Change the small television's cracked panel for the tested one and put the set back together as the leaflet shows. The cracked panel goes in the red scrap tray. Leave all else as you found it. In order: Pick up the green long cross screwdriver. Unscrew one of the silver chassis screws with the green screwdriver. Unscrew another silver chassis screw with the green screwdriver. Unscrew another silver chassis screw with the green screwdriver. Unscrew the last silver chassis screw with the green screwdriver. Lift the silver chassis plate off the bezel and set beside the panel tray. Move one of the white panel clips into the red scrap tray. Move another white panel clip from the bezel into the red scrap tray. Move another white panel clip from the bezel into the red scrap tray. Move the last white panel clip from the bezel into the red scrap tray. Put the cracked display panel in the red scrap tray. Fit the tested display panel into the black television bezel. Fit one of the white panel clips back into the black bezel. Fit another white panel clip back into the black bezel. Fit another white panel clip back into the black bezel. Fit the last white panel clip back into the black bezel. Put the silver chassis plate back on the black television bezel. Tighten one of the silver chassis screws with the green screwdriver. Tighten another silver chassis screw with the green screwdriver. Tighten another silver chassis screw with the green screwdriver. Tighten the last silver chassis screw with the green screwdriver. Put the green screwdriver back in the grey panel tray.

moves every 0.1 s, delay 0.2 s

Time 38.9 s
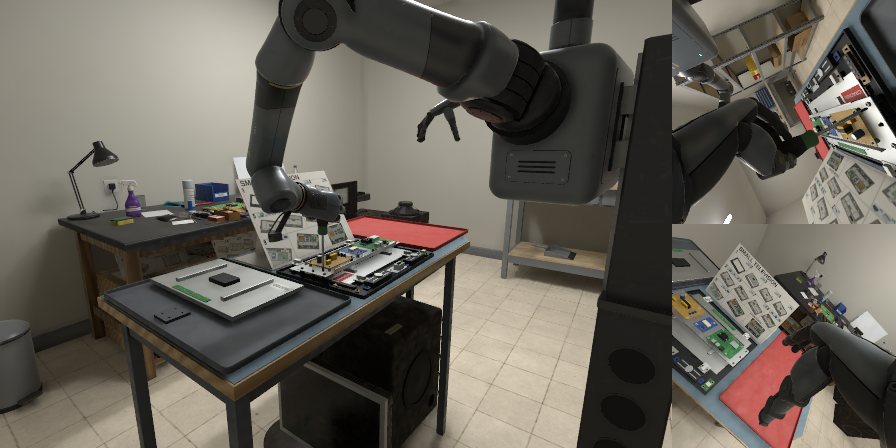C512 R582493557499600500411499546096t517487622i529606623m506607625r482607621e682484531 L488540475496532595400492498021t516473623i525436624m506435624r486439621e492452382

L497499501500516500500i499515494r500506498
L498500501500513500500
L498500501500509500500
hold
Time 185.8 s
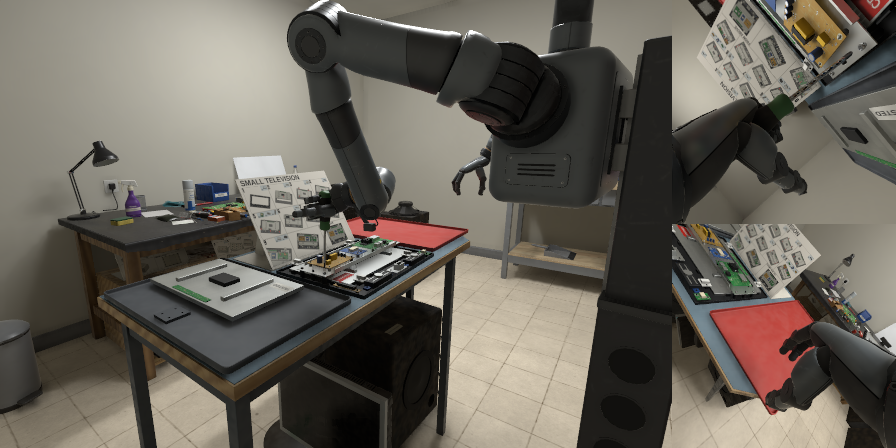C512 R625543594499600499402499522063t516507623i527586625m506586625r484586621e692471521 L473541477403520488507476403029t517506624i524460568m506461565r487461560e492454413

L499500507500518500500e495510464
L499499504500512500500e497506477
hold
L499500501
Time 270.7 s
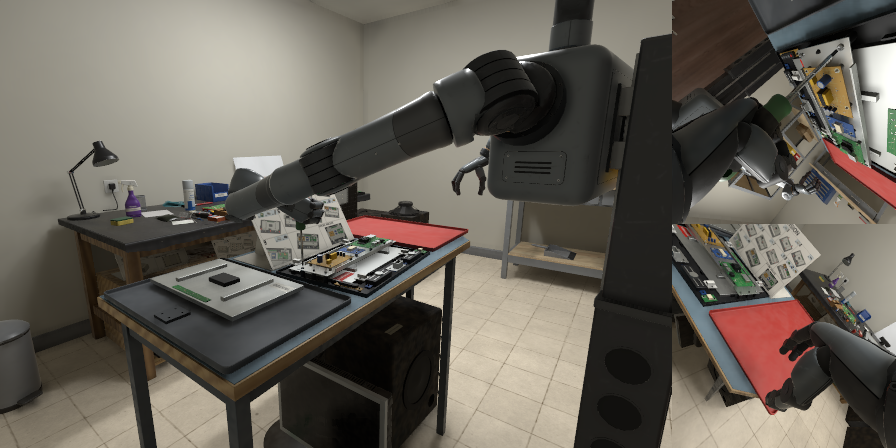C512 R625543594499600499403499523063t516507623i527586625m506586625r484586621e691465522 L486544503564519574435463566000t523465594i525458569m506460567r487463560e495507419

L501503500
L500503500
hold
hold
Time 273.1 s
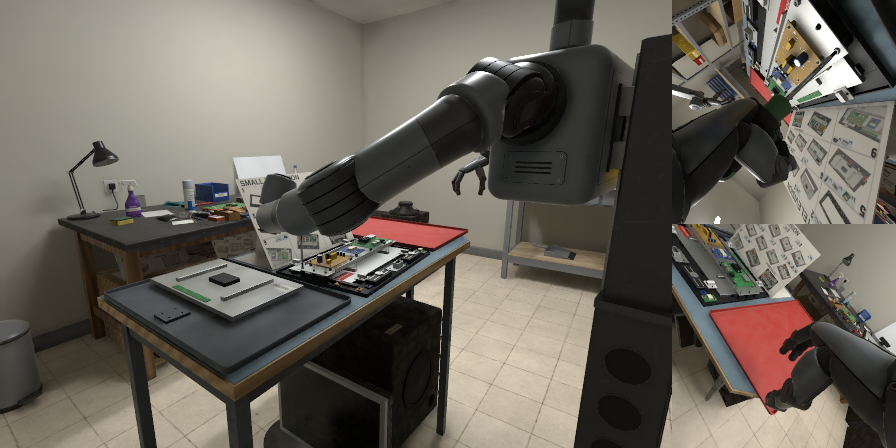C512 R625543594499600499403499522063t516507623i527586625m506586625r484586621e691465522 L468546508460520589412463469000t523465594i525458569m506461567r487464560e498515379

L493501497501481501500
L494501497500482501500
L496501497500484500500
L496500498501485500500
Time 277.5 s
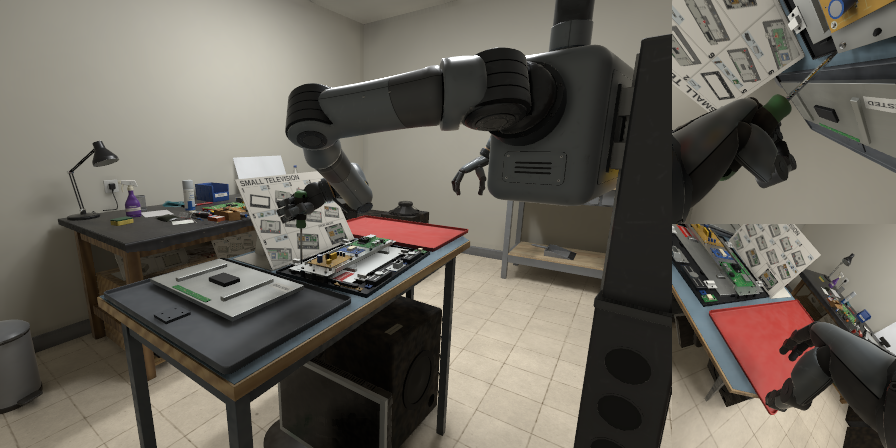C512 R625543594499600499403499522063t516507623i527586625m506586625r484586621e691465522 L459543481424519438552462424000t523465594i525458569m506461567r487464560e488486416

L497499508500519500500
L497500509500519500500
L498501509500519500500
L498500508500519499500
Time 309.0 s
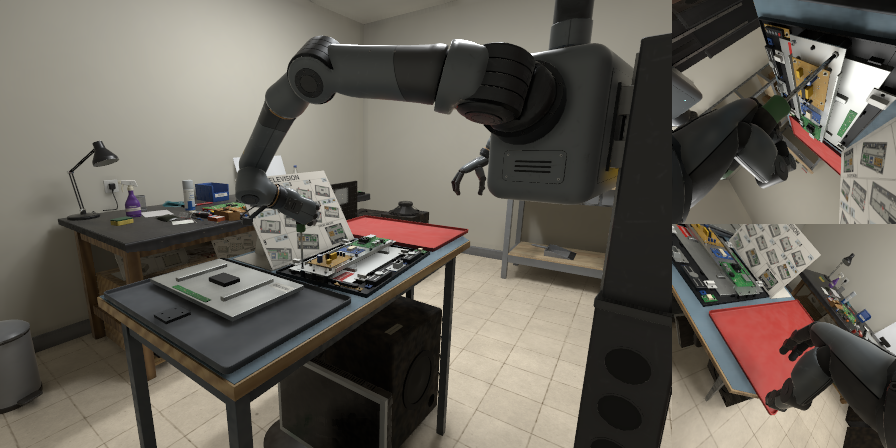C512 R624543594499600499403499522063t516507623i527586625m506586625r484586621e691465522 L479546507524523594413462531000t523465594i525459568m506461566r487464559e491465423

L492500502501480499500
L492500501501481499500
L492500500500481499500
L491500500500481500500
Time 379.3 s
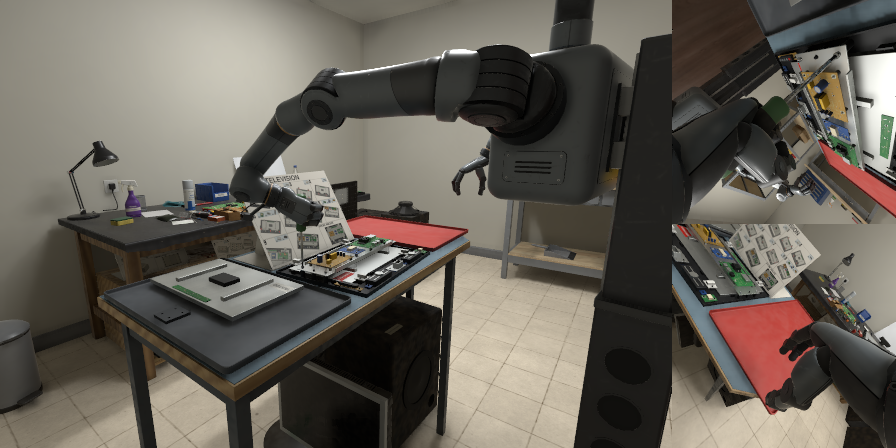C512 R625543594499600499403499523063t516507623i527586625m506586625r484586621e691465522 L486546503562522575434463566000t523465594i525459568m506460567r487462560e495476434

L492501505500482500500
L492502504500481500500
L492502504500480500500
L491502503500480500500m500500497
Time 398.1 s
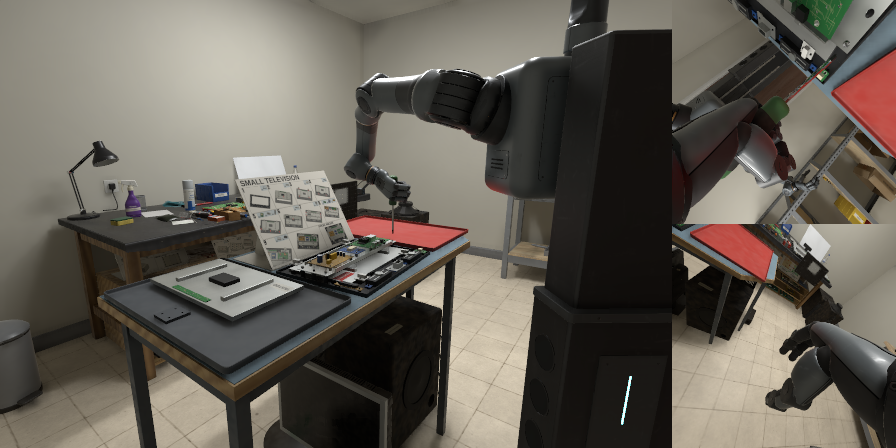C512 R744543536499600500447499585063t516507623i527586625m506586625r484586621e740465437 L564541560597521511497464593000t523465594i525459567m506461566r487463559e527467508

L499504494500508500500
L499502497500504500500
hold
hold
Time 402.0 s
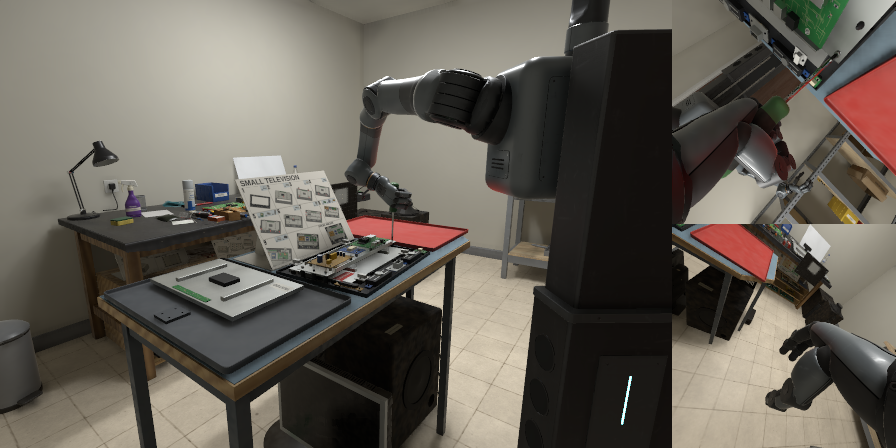C512 R744543535499600500447499585063t516507623i527586625m506586625r484586621e740465437 L564546562595522521489463592000t523465594i525458568m506459567r487462560e529467509

L496502508500481500500e481490487
L495502508500481500500
L494502508500481499500
L494502508500481499500e482493485
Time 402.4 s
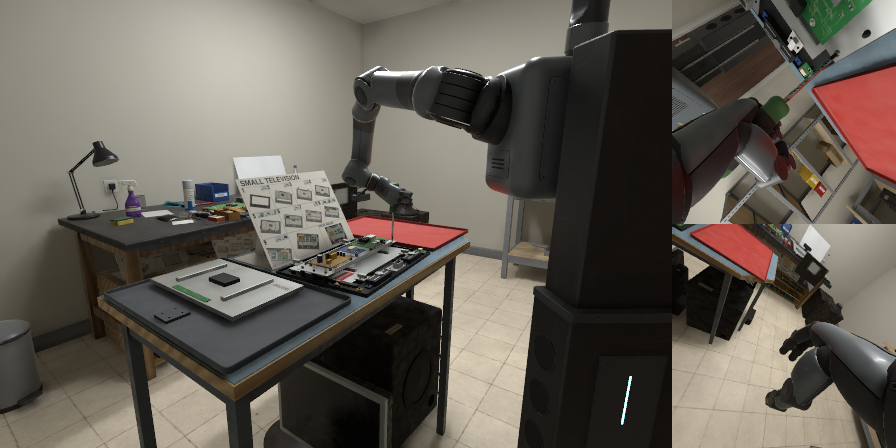C512 R744543535499600500447499585063t516507623i527586625m506586625r484586621e740465437 L563547567585523547463463585000t523465594i525458568m506459567r487462560e522461505

L493501507500480500500e479494483
L493501506500480500500m500500496r500501499e482493483
L493501505500481500500m500501495r500502498e483496483
L493501505500481500500m500500493e482499482
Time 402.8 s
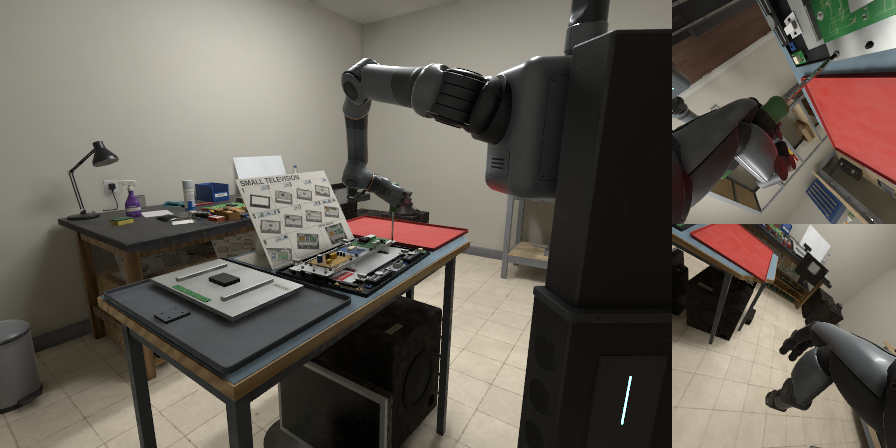C512 R744543536499600500447499585063t516507623i527586625m506586625r484586621e740465438 L560547571568523569440463571000t523465594i525458568m506459567r487462560e515458498

L493501505500481500500m500499492e483500483
L493502504500481499500m500499493r500500499e486500485
L493502504501481499500r500498500e486503484
L493502504501481500500e483508482
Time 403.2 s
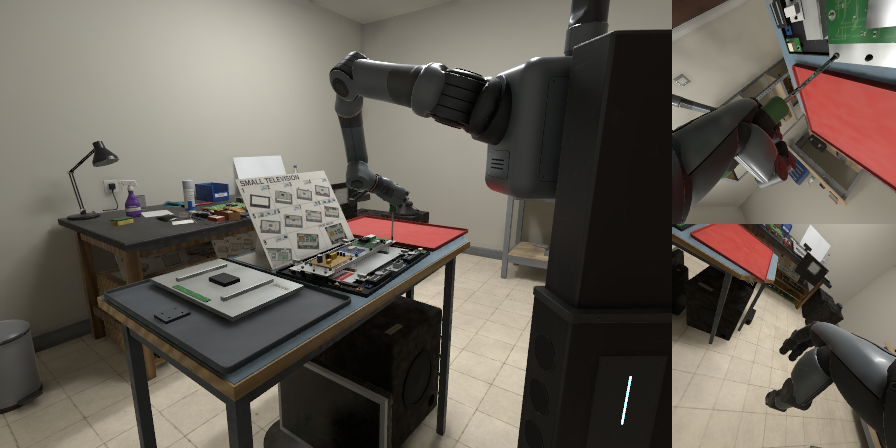C512 R744543535499600500447499585063t516507623i527586625m506586625r484586621e740465438 L556547574546523586423463551000t523465594i525459567m506461566r487464559e508456491

L491502504500481500500m500497499r500497501
L490502504501481499500m500496498r500497502
L491502503501481499500m500496499r500496502
L491502501501481500500m500497497
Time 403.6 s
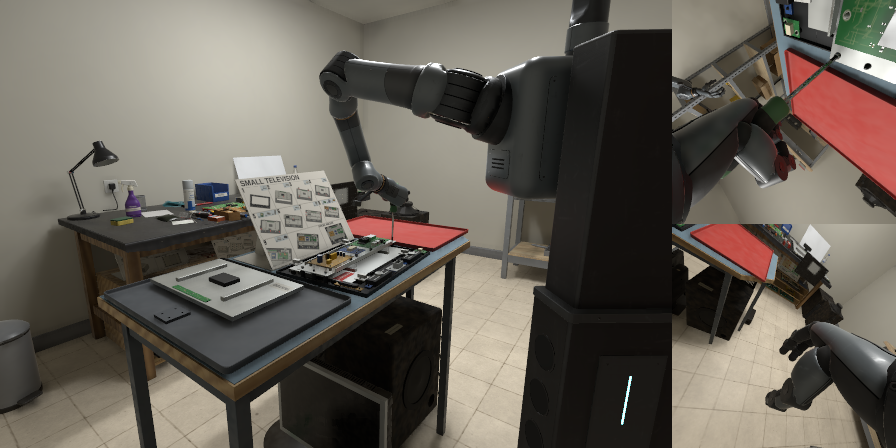C512 R744543535499600500447499585063t516507623i527586625m506586625r484586621e740465437 L552547576520523595411463527000t523465594i525459567m506461566r487463559e502458484

L491502500501481500500m500498496
L490502499501483500500m500499494r500500499e488522485
L490501498501484499500e493515490
L491501498501483499500e496510495
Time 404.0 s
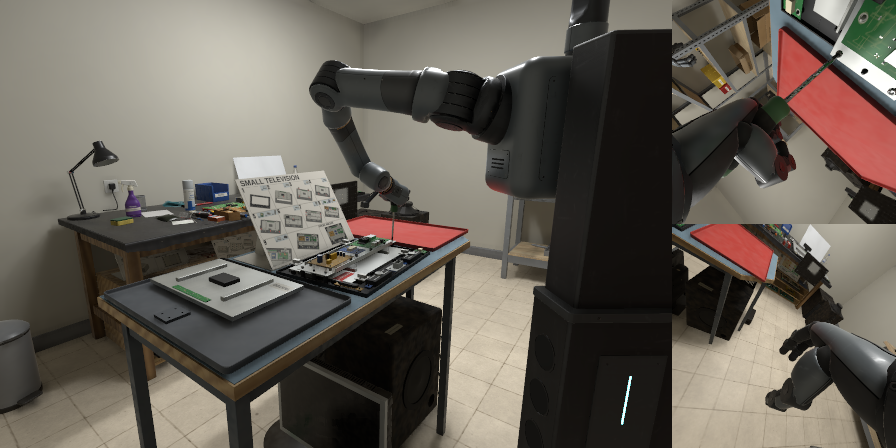C512 R744543535499600500447499585063t516507623i527586625m506586625r484586621e740465437 L547547577492523597407463501000t523465594i525458568m506459567r487461560e496465477

L491501498501482500500m500501497r500502499e499505501
Re500498501 L491500498501481501500m500500495
L491500497501480501500m500500494r500502499
L491500497501480500500m500499493
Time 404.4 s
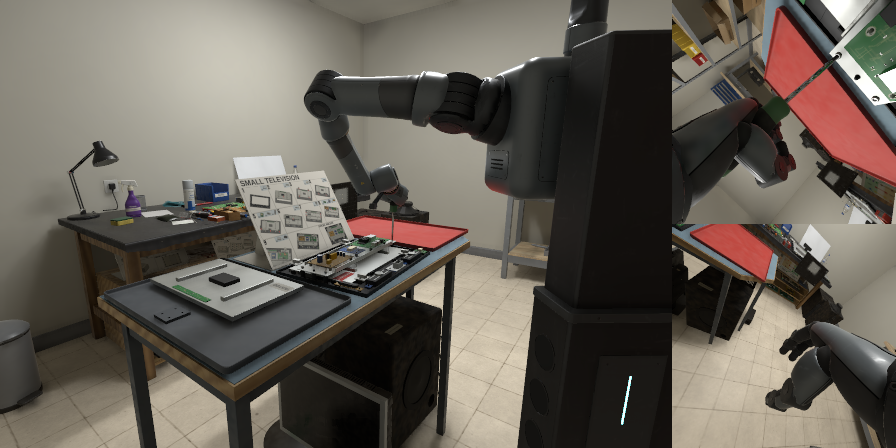C512 R744543536499600500447499585063t516507623i527586625m506586625r484586621e740465438 L542547576468523592409464478000t523465594i525459568m506460566r487462559e494469475

L491500497500480500500r500500499
L492500496500480501500r500498500
L493500496500481501500e509502515
L495501497501488500500e507501511
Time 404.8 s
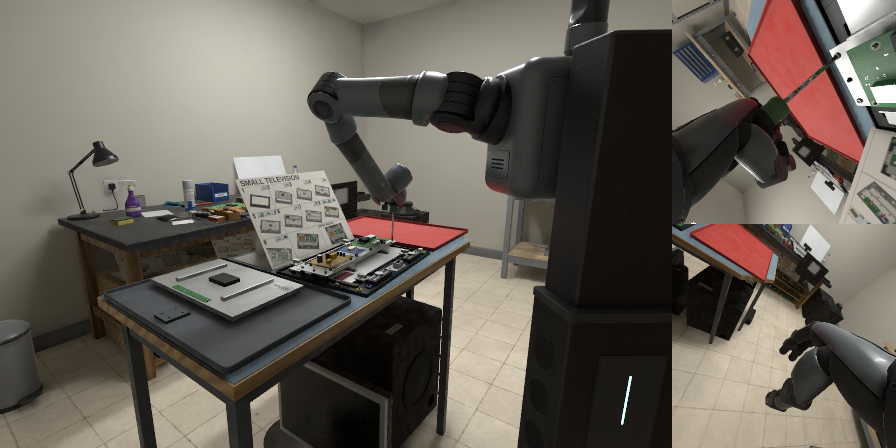C512 R744543536499600500447499585063t516507623i527586625m506586625r484586621e740465437 L538547574444523579419463453000t523465594i525459567m506461566r487464559e496470478

Lm500498498r500499501
Lm500497498r500498501
L499501500500499501500m500496498
Lr500497501
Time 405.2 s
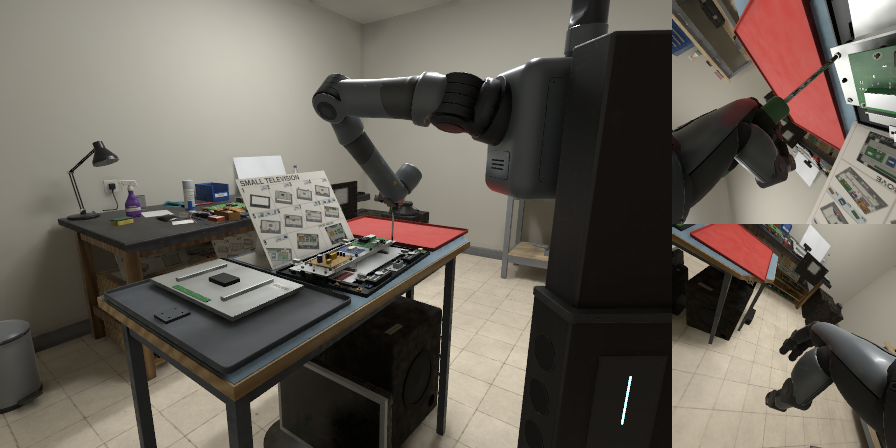C512 R744543536499600500447499585063t516507623i527586625m506586625r484586621e740466437 L535547573431523568429463440000t523465594i525459567m506461566r487463559e498470482

Lm500498496
L500501500500499500500m500498495r500498500
L497501497500492500500
L495501495500485500500
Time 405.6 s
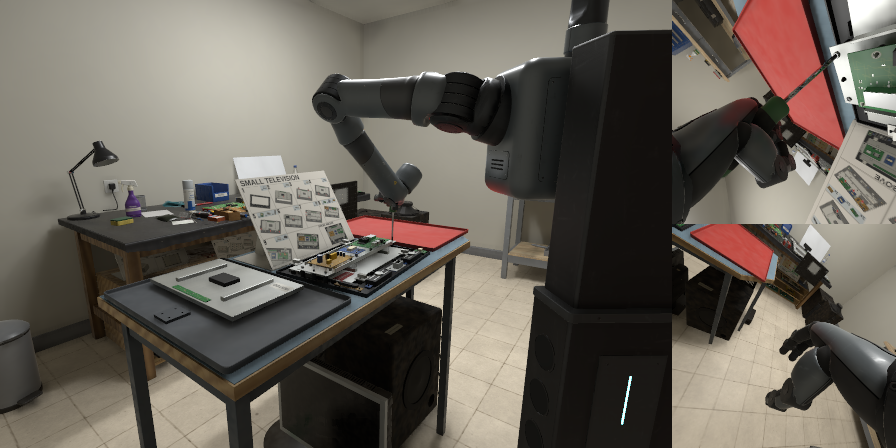C512 R744543536499600500447499585063t516507623i527586625m506586625r484586621e740466437 L535547573430523568429463440000t523465594i525459568m506459567r487462560e498470482

L495501493500481501500
L496501492500480501500
L496501492500480501500
L496502493500481500500
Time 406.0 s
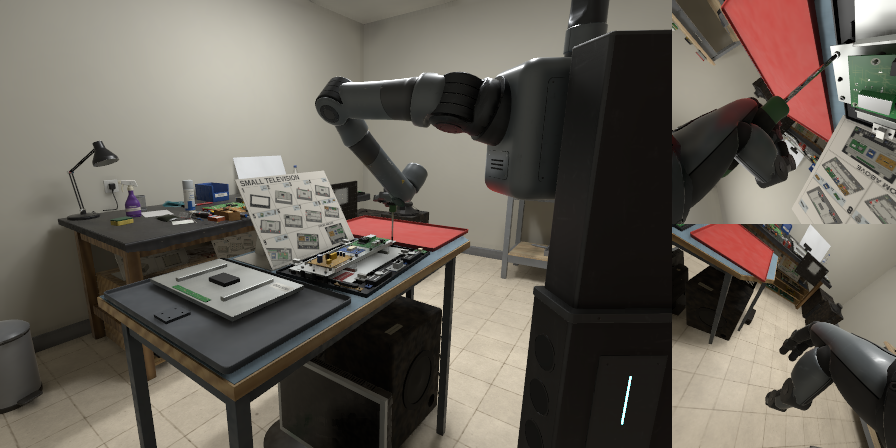C512 R744543536499600500447499585063t516507623i527586625m506586625r484586621e740466437 L533547570419523554441463428000t523465594i525458568m506459567r487462560e500472486

L496502492500480500500
L497502491500480501500e515506517
L498501492500480501500
L499502492500480501500
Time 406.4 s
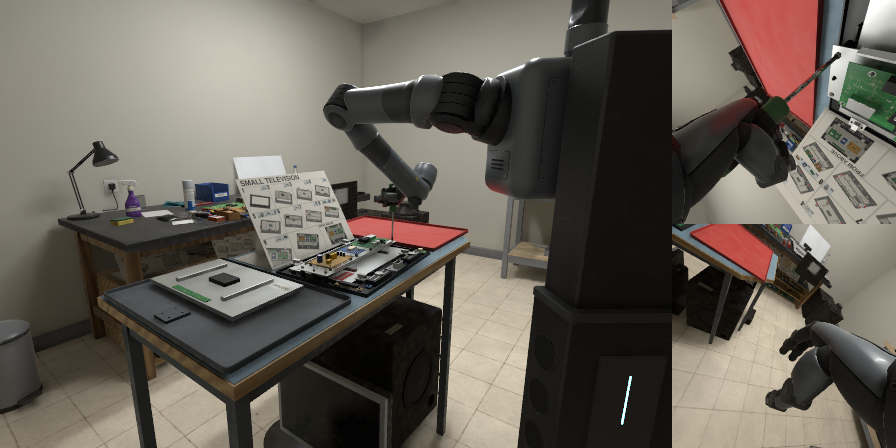C512 R744543535499600500447499585063t516507623i527586625m506586625r484586621e740466437 L530547566407523529464463414000t523465594i525459568m506459567r487462560e505475492

L499502491500481501500
L499502490500481500500m500500497r500501499
L499502491500480500500m500501496r500502499
L500502491500480501500m500501494r500502499
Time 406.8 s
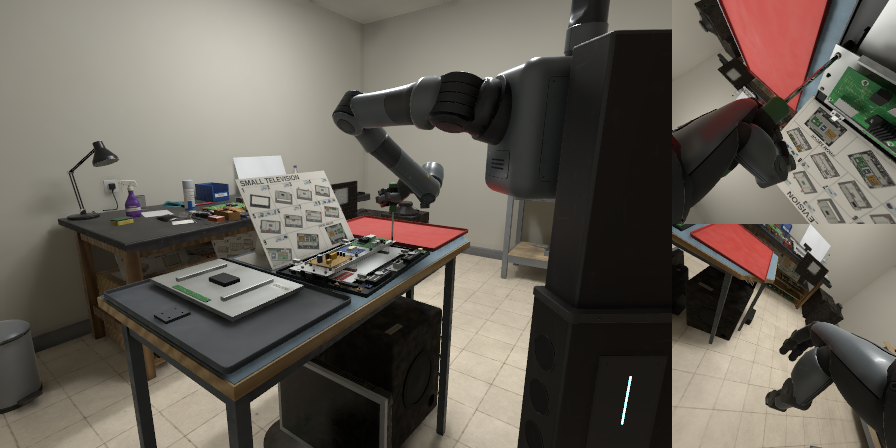C512 R744543535499600500447499585063t516507623i527586625m506586625r484586621e740465437 L529547561403523501490463408000t523465594i525459568m506459567r487462560e510478498

L501501492499480501500m500500493
L501501492499481501500m500499493e515507511
L501501493500481501500r500499500e517500512
L501502493500480501500e519495513
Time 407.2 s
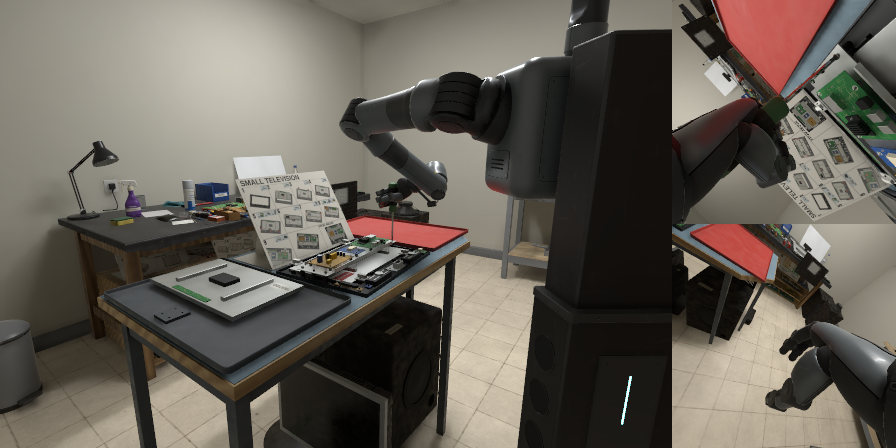C512 R744543535499600500447499585063t516507623i527586625m506586625r484586621e740465437 L529547556407524473517463409000t523465594i525459567m506461566r487464559e515482501

L502501492500480502500e520492513
L504501491500481502500e521489513
L505501492499481501500m500497498r500498501e523487512
L505501493499480501500m500496498r500497501e523488511
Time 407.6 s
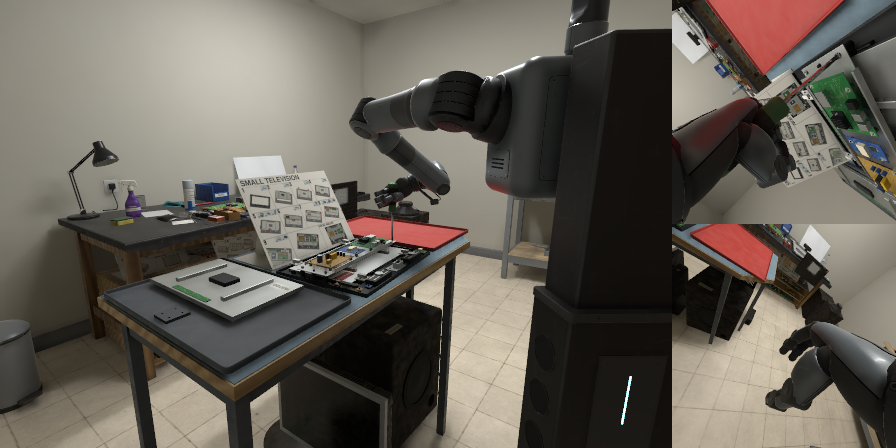C512 R744543535499600500447499585063t516507623i527586625m506586625r484586621e740465437 L531547552418524448542463417000t523465594i525459567m506461565r487464559e522480506

L505501494500480501500m500496499r500496502e522491510
L505501494500481501500r500496501e521493508
L506502495499481500500m500497496e521495508
L507502496499481500500m500498495r500498499e521497507
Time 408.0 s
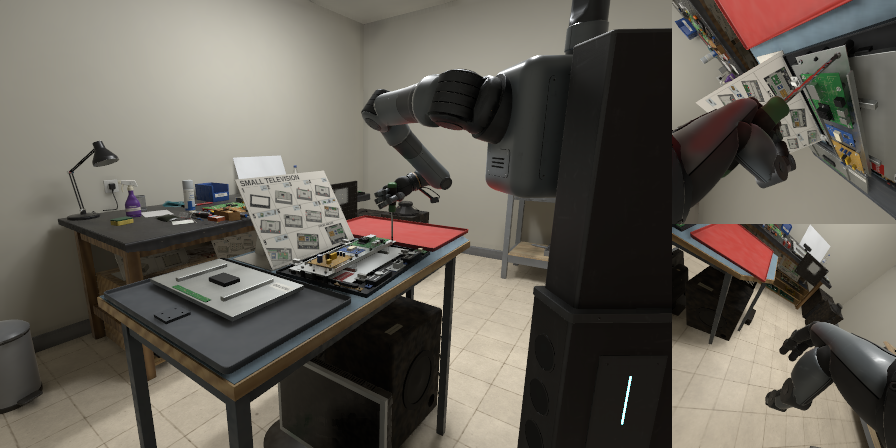C512 R744543535499600500447499585063t516507623i527586625m506586625r484586621e740464438 L534547547437523426564463433000t523465594i525459568m506460567r487462560e531475511

L508502497499481501500e521498506
L508502497499481501500m500501497r500502499e520500505
L508502497499481500500m500502495r500503498e520501505
L508502497500481500500m500502494r500504498e520502505
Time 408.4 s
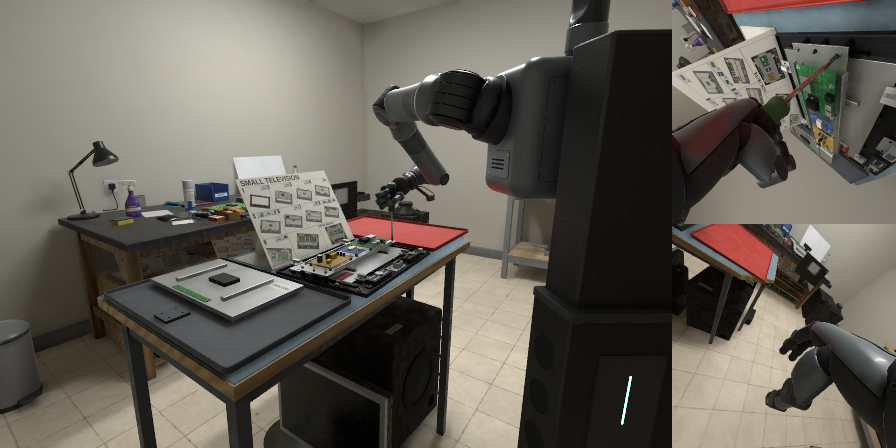C512 R744543535499600500447499585063t516507623i527586625m506586625r484586621e740465438 L538547544460523411581463454000t523465594i525458568m506459567r487461560e539473513

Re500500500 L508502498499481501500m500500493r500502498e522503504
L509501498498481501500m500499493r500500499e523505504
L508501499498481501500m500498494r500498500e525507504
L507501499499482500500e525508503
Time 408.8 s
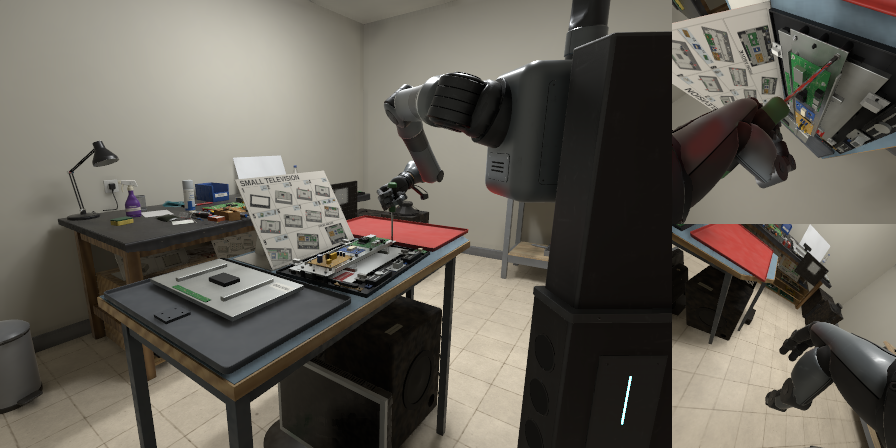C512 R744543535499600500447499585063t516507623i527586625m506586625r484586621e740466437 L543547543487524404590463479000t523465594i525459567m506462565r487465558e547472515

L505501500499489500500m500496499r500496502e518507501
Lm500495500r500494502
Lm500495500r500494503
L499502500499500500500r500495502
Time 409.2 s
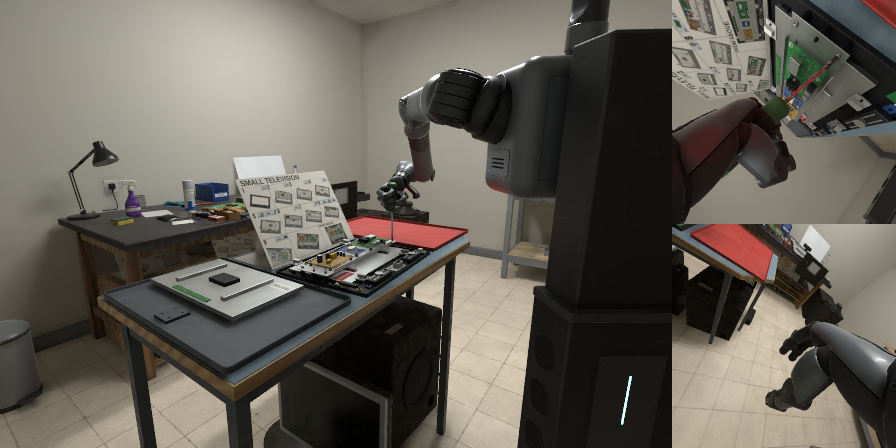C512 R744543535499600500447499585063t516507623i527586625m506586625r484586621e740465438 L547547542510523403593463501000t523465594i525459567m506461565r487464559e556474516

Lm500498496
Lm500500494r500498500
L499502502
L498497501499502500500m500502496r500503498
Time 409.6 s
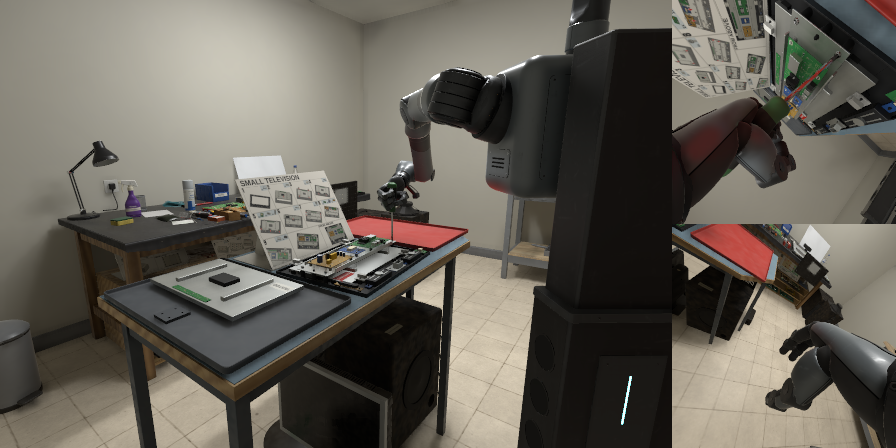C512 R744543535499600500447499585063t516507623i527586625m506586625r484586621e740465438 L547547542511523403593463502000t523465594i525458568m506458567r487461560e556474516

L497493500499505500500m500503494r500503498
L494492501500511500500r500504497e493486499
L493495500500516500500m500501493
L492498500500519500500m500499493r500500498
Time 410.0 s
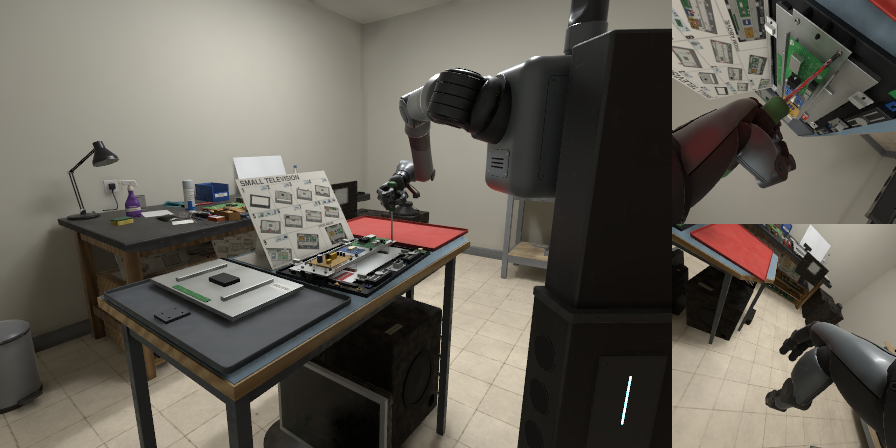C512 R744543536499600500447499585063t516507623i527586625m506586625r484586621e740465438 L546545542508522403593463499000t523465594i525459568m506460566r487463559e556472516

L492499502500519500500m500498494r500497500
L492500504501519500500
L492501505501519500500
L492500505500519500500m500496499r500497502e493489497
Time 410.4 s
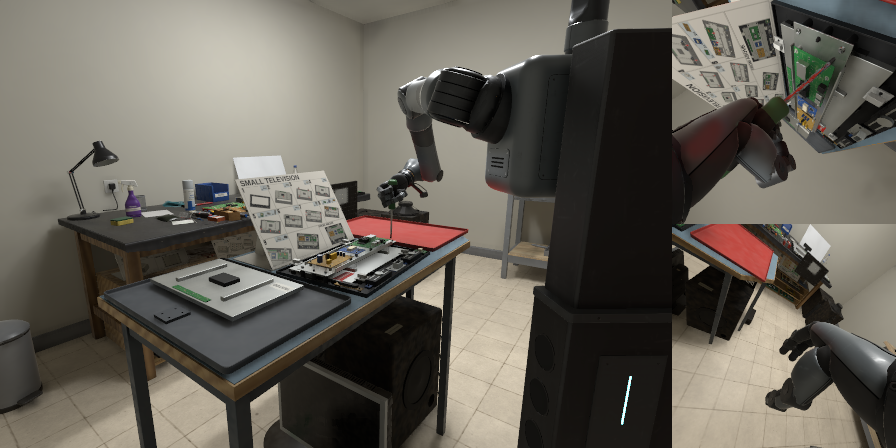C512 R744543535499600500447499585063t516507623i527586625m506586625r484586621e740465438 L542544543482522404589463475000t523465594i525459567m506462565r487465558e555466516

L492499505500519500500r500496502
L493499505500519499500m500495500r500495502
L493500505500518499500m500496498e488491496
L494500506500518500500m500498496r500499500e484494496
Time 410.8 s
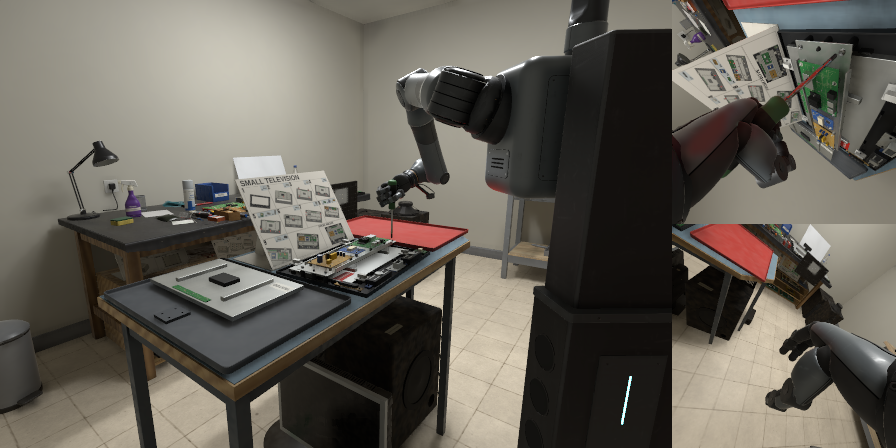C512 R744543536499600500447499585063t516507623i527586625m506586625r484586621e740465438 L537544545455522413578463450000t523465594i525459568m506460566r487462560e553461515

L494500506501519500500m500499494r500501498e482495496
L494499506501519500500e483494496
L495500505500519500500m500502497r500503498e482496495
L496500506500519500500m500502495r500503498e482497495
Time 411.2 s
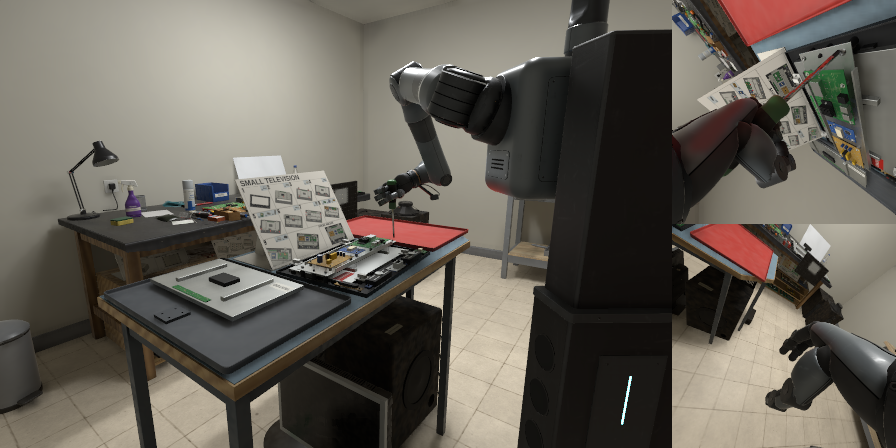C512 R744543536499600500447499585063t516507623i527586625m506586625r484586621e740466437 L533544549433522429561463430000t523465594i525458568m506458567r487461561e547458513

L496500507500518500500m500502494r500503497e480499494
L497499508500518500500m500501493e480499494
L497499508500519500500m500499493r500500499e478501493
L498499508500519499500r500497500e475504492
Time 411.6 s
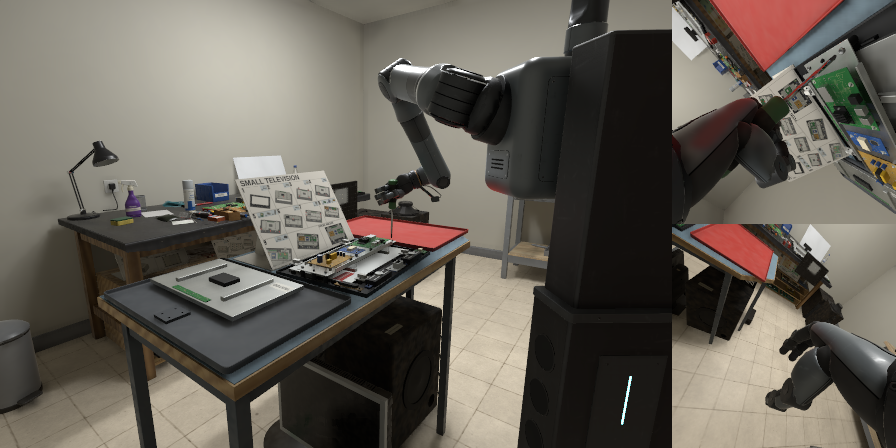C512 R744543536499600500447499585063t516507623i527586625m506586625r484586621e740466437 L531544552416522451539463416000t523465594i525459567m506461566r487464559e539456511

L498501508500519499500e473508490
L499501508500518500500e474509489
L499501508500518500500m500497499r500498501e474511488
L500500509500519500500m500496499r500498502e473510487
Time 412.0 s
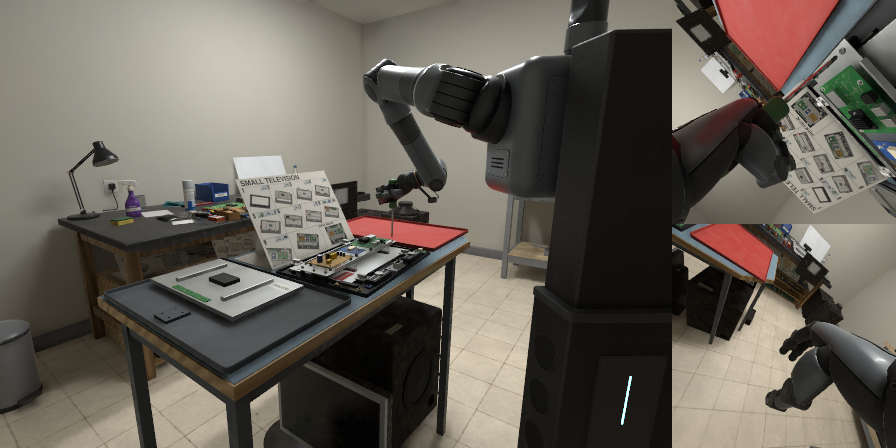C512 R744543536499600500447499585063t516507623i527586625m506586625r484586621e740465437 L529544557405523477513463408000t523465594i525459567m506462565r487464558e529458507

L500501509500519500500m500495500r500497502e474511486
L501501508500519500500m500496499r500497501e475511485
L502500508500519500500m500497497r500498500e475512483
L503500507500519500500m500499494r500500499e476511481
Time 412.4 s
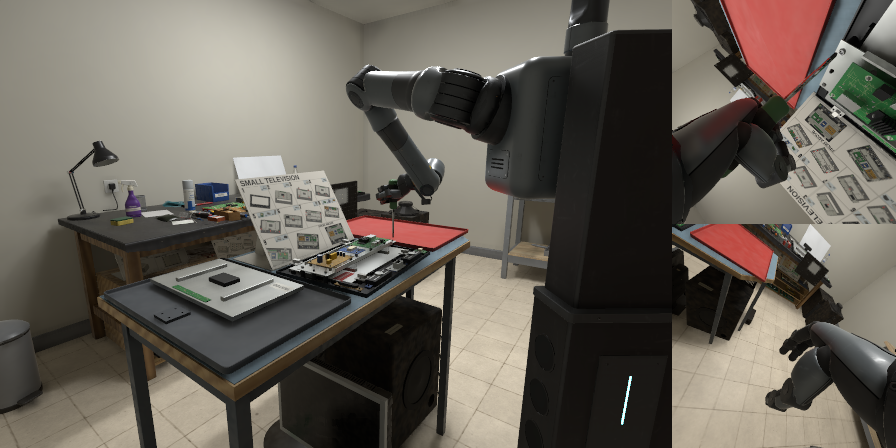C512 R744543536499600500447499585063t516507623i527586625m506586625r484586621e740465437 L529544562403523504487463408000t523465594i525459568m506459567r487462560e518462502

L502500507501519500500e479507481
L503499507501519500500e482502482
L503500506500519500500m500502496r500502498e482503481
L504500506499519500500m500502494r500503498e483502481
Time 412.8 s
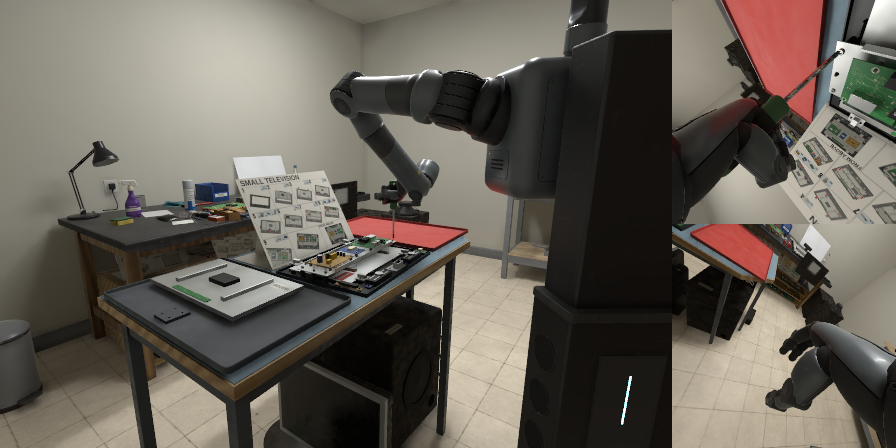C512 R744543536499600500447499585063t516507623i527586625m506586625r484586621e740466437 L531544567408522532462463415000t523465594i525459567m506459567r487461560e508467494

L504500506500519500500e486498482
L505500506500519499500m500500493
L505500505500518499500m500499493r500499499
L503500503499511500500r500497500
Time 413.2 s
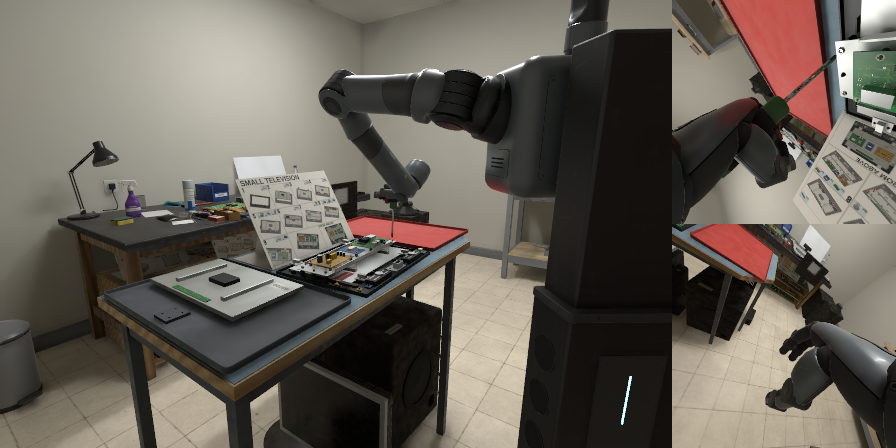C512 R744543536499600500447499585063t516507623i527586625m506586625r484586621e740465438 L533544571420522557440463429000t523465594i525459567m506461566r487464558e501467487

hold
hold
Lm500497499r500498501
Lm500496499r500497502
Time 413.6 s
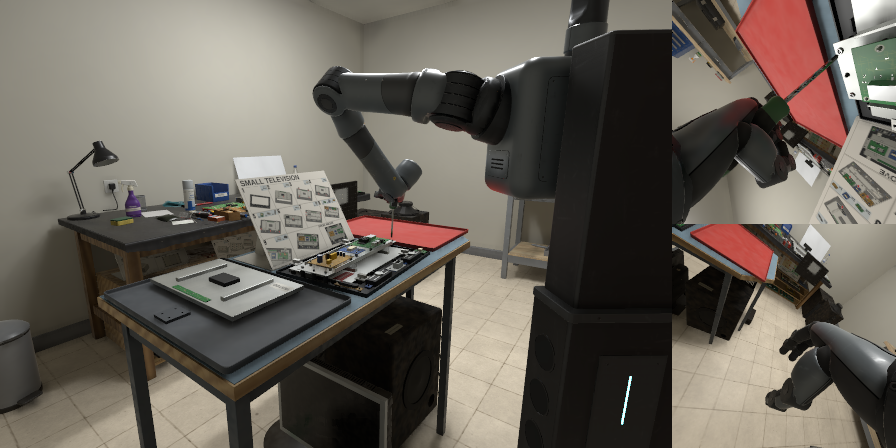C512 R744543535499600500447499585063t516507623i527586625m506586625r484586621e740465437 L535544572431522569429462441000t523465594i525459567m506461565r487463559e499466482

Lm500496499
L502500501500504499500m500496498
L505500503501512499500m500498496
L507500504501518500500m500499494r500501499
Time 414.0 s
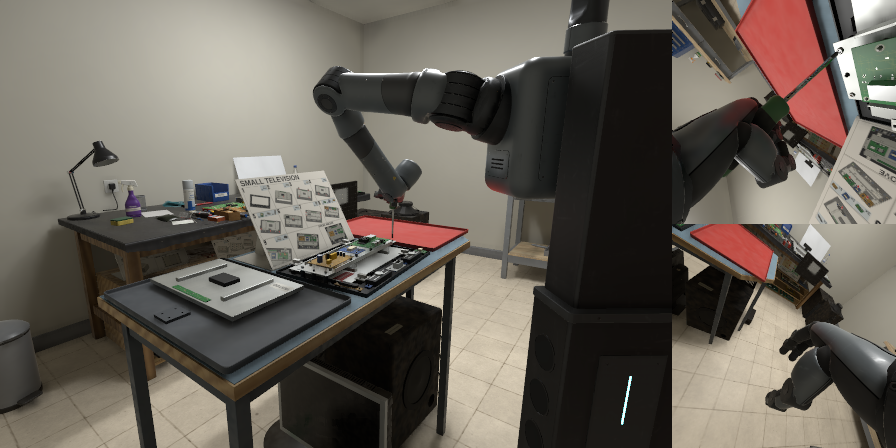C512 R744543536499600500447499585063t516507623i527586625m506586625r484586621e740465437 L535544573431522569429462441000t523465594i525459567m506459567r487461560e499466482

L508499503500519500500
L508499503499519500500
L509500503500520500500m500501496r500501499
L510501502500519500500m500501495r500502499
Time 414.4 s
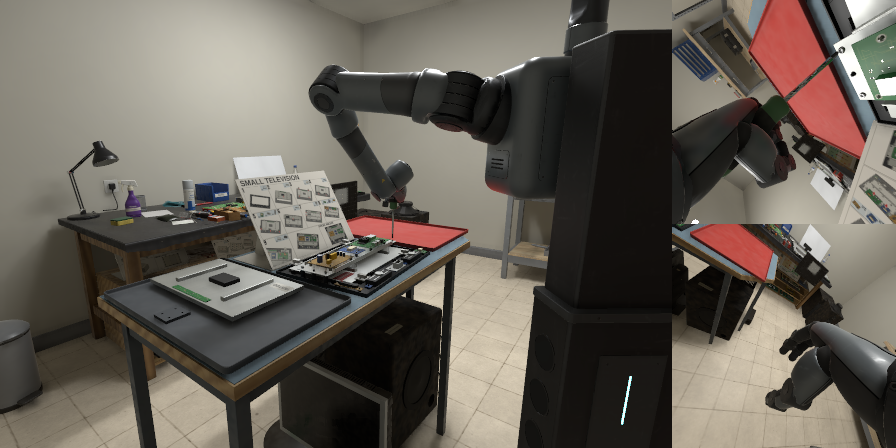C512 R744543536499600500447499585063t516507623i527586625m506586625r484586621e740465437 L539544575448522583417463458000t523465594i525459567m506459566r487462560e496466478

L508500502499517500500m500500494r500501498
L508499501499516499500m500499493
L506500500499515500500r500499499e500497499
L504501500499514500500r500498500e504489505
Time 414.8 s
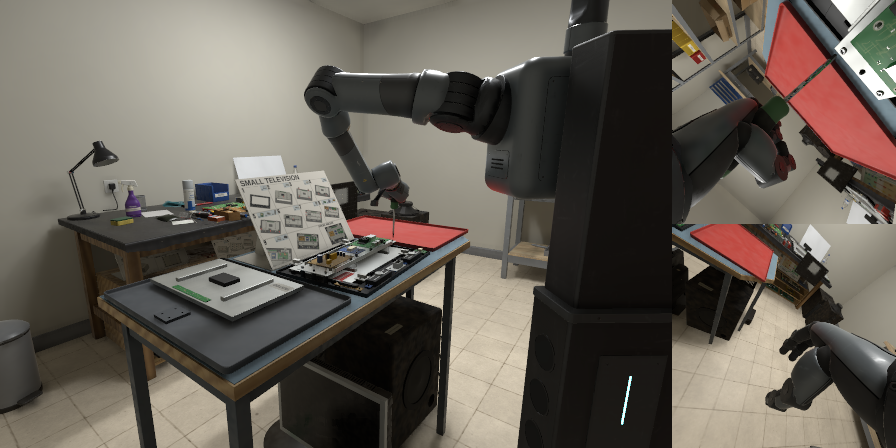C512 R744543536499600500447499585063t516507623i527586625m506586625r484586621e740465437 L544544576473522594409463482000t523465594i525459567m506461566r487464559e494467474

L505501501499514500500
L507501500499516500500
L508500499499518500500m500498499r500499501
L508500498499519500500m500497498
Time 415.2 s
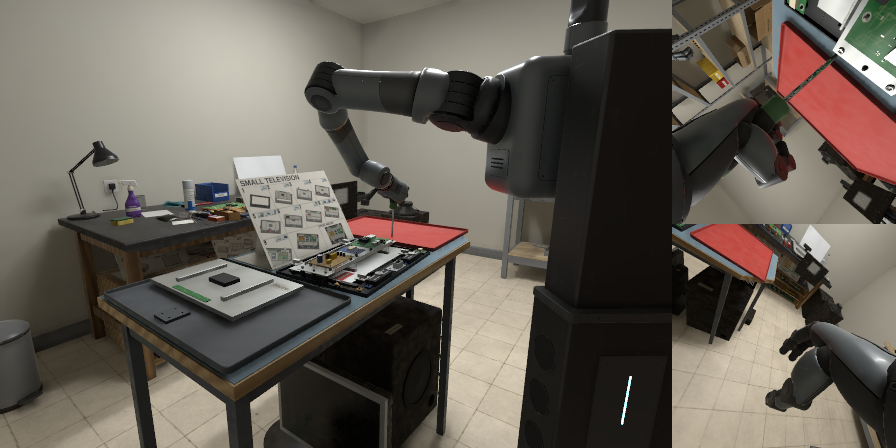C512 R744543536499600500447499585063t516507623i527586625m506586625r484586621e740465438 L547544577494522597407463502000t523465594i525459567m506461566r487463559e495464475

L508500498499519500500m500496498r500498501
L508500497499519501500
L508500497499519501500m500498496
L508500496500519500500m500498494r500500499
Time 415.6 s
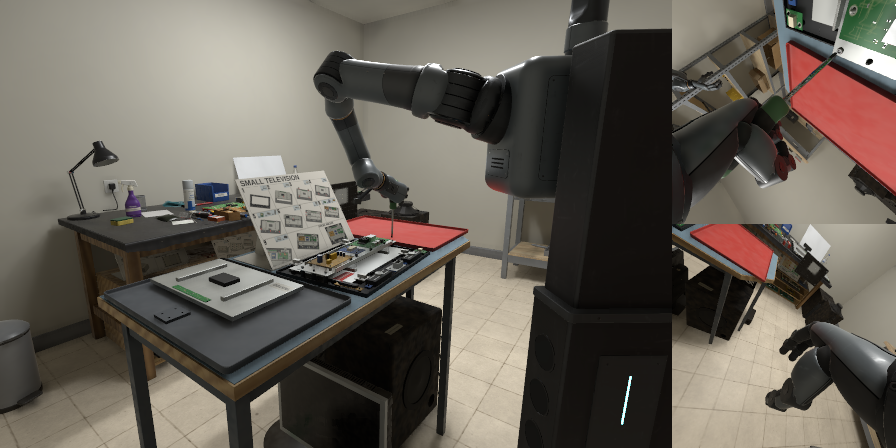C512 R744543536499600500447499585063t516507623i527586625m506586625r484586621e740465438 L551544576521522595411463528000t523465594i525459567m506460566r487462560e500458481

L508500495500519500500
L508500494500518500500
L507500494500518500500m500500498r500501499
L506500494500519500500m500500496
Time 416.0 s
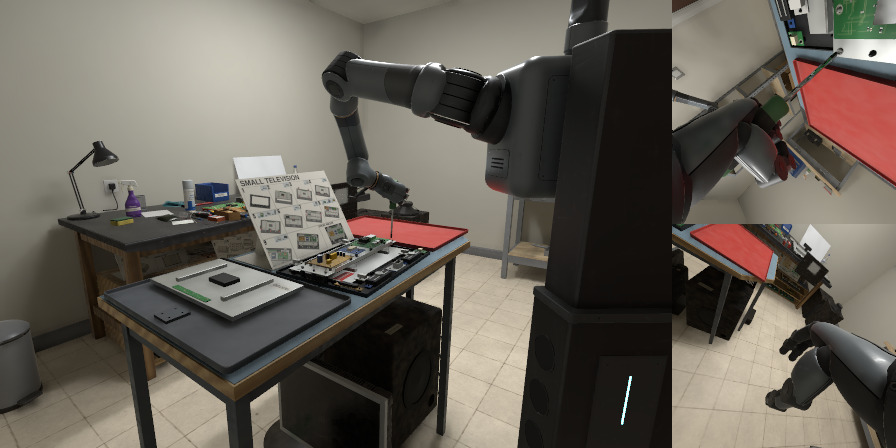C512 R744543536499600500447499585063t516507623i527586625m506586625r484586621e740465438 L556544574548522585424463553000t523465594i525459567m506460566r487462560e505457488

L505499493500519500500m500500495r500501499
L505499493500518500500m500499494
L505500493500518500500
L504501492500519500500r500499500
